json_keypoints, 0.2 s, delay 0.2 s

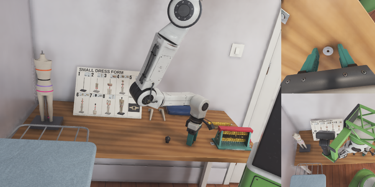R 276 -256 14, 0 0 -100, 0 100 0, 52. Base. Camera -2 776 683, 48 -79 -38, -82 -56 10
{"arm": {"points": [275.6, -256.1, 134.2, 276.1, -291.6, 14.1, 276.1, -219.8, 14.3]}, "base": [0.0, 0.0, 0.000]}

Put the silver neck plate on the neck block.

{"arm": {"points": [275.2, -256.2, 132.0, 275.7, -271.8, 11.9, 275.7, -240.0, 12.0]}}
